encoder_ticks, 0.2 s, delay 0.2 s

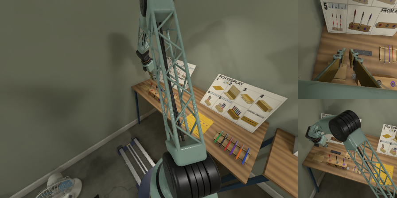R joints 26 43 93 -36 39 92, 772 -508 103, -2 -41 -91, -100 1 1, 16. Torso joints 7. Camera 45 157 684, 58 -47 -67, -63 -78 0
2347,2537,3109,1635,2494,3090,16,7

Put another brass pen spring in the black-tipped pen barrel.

2361,2578,3096,1599,2457,3118,16,7
